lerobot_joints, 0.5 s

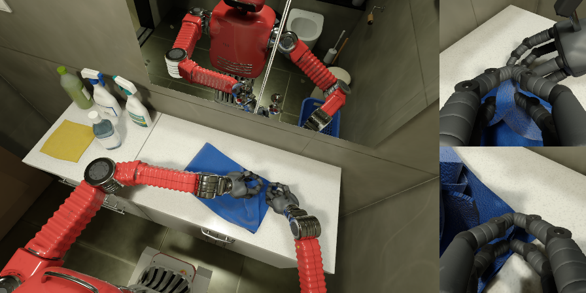R joints 44 65 -23 105 -100 60 -104, 625 -359 41, 65 41 -64, 58 -81 7, 0, tips 18 -3 147, 18 6 148, -18 3 146, -18 -12 146. L joints 100 -2 -86 80 -120 46 -51, 591 -284 115, 46 -69 -56, -83 -56 1, 0, tips 19 4 147, 18 -6 148, -18 -8 147, -18 8 148. Torso joints 313. Camera 257 -206 922, 48 11 -87, 32 -95 5
{"right_j1.pos": 44.2, "right_j2.pos": 64.5, "right_j3.pos": -22.8, "right_j4.pos": 104.5, "right_j5.pos": -99.8, "right_j6.pos": 59.9, "right_j7.pos": -104.2, "right_grip.pos": 0, "right_thumb_x.pos": 18.5, "right_thumb_y.pos": -3.5, "right_thumb_z.pos": 146.9, "right_index_x.pos": 18.4, "right_index_y.pos": 5.7, "right_index_z.pos": 147.9, "right_middle_x.pos": -18.4, "right_middle_y.pos": 2.8, "right_middle_z.pos": 146.3, "right_ring_x.pos": -18.4, "right_ring_y.pos": -11.7, "right_ring_z.pos": 145.6, "left_j1.pos": 100.4, "left_j2.pos": -2.2, "left_j3.pos": -85.9, "left_j4.pos": 80.4, "left_j5.pos": -119.7, "left_j6.pos": 45.6, "left_j7.pos": -51.4, "left_grip.pos": 0, "left_thumb_x.pos": 18.5, "left_thumb_y.pos": 3.5, "left_thumb_z.pos": 146.5, "left_index_x.pos": 18.4, "left_index_y.pos": -5.5, "left_index_z.pos": 148.2, "left_middle_x.pos": -18.4, "left_middle_y.pos": -7.6, "left_middle_z.pos": 147.4, "left_ring_x.pos": -18.4, "left_ring_y.pos": 7.7, "left_ring_z.pos": 147.8, "t1.pos": 312.9}

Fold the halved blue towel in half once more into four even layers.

{"right_j1.pos": 45.0, "right_j2.pos": 64.6, "right_j3.pos": -22.7, "right_j4.pos": 104.7, "right_j5.pos": -99.6, "right_j6.pos": 60.6, "right_j7.pos": -104.0, "right_grip.pos": 0, "right_thumb_x.pos": 18.5, "right_thumb_y.pos": 23.1, "right_thumb_z.pos": 130.2, "right_index_x.pos": 18.4, "right_index_y.pos": -33.2, "right_index_z.pos": 120.0, "right_middle_x.pos": -18.4, "right_middle_y.pos": -31.9, "right_middle_z.pos": 121.1, "right_ring_x.pos": -18.4, "right_ring_y.pos": 22.8, "right_ring_z.pos": 124.7, "left_j1.pos": 100.4, "left_j2.pos": -2.2, "left_j3.pos": -85.9, "left_j4.pos": 80.4, "left_j5.pos": -119.7, "left_j6.pos": 45.6, "left_j7.pos": -51.4, "left_grip.pos": 0, "left_thumb_x.pos": 18.5, "left_thumb_y.pos": -21.6, "left_thumb_z.pos": 130.5, "left_index_x.pos": 18.4, "left_index_y.pos": 34.2, "left_index_z.pos": 119.4, "left_middle_x.pos": -18.4, "left_middle_y.pos": 32.1, "left_middle_z.pos": 120.2, "left_ring_x.pos": -18.4, "left_ring_y.pos": -31.5, "left_ring_z.pos": 120.9, "t1.pos": 313.0}
